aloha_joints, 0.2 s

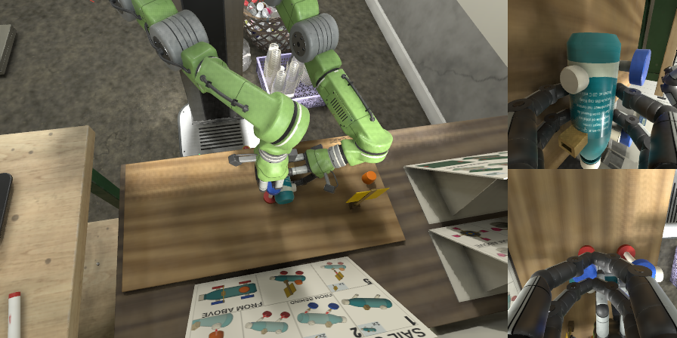R joints -31 33 38 35 131 133 -17, 569 94 139, 0 0 -100, -100 3 0, 0, tips 18 -5 146, 18 4 146, -18 5 146, -18 -5 146. L joints 19 10 48 22 98 -127 115, 539 152 62, -2 -83 -55, -1 -55 83, 46, tips 19 31 146, 18 -31 146, -18 -31 146, -18 31 146. Torso joints 664. Base. Camera 798 -10 740, -39 12 -91, 18 98 5
[0.338, 0.182, 0.846, 0.376, 1.703, -2.210, 2.005, 0.36, 0.019, 0.031, 0.146, 0.018, -0.031, 0.146, -0.018, -0.031, 0.146, -0.018, 0.031, 0.146, -0.538, 0.570, 0.660, 0.609, 2.286, 2.321, -0.289, 0.00, 0.018, -0.005, 0.146, 0.018, 0.004, 0.146, -0.018, 0.005, 0.146, -0.018, -0.005, 0.146, 0.664, 0.000, 0.000, 0.000]

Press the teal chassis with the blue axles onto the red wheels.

[0.338, 0.181, 0.847, 0.377, 1.703, -2.210, 2.005, 0.25, 0.019, 0.009, 0.139, 0.018, 0.000, 0.135, -0.018, 0.000, 0.135, -0.018, 0.000, 0.134, -0.585, 0.355, 0.852, 0.697, 2.194, 2.452, -0.335, 0.00, 0.018, 0.020, 0.130, 0.018, -0.031, 0.121, -0.018, -0.031, 0.121, -0.018, 0.030, 0.121, 0.665, 0.000, 0.000, 0.000]
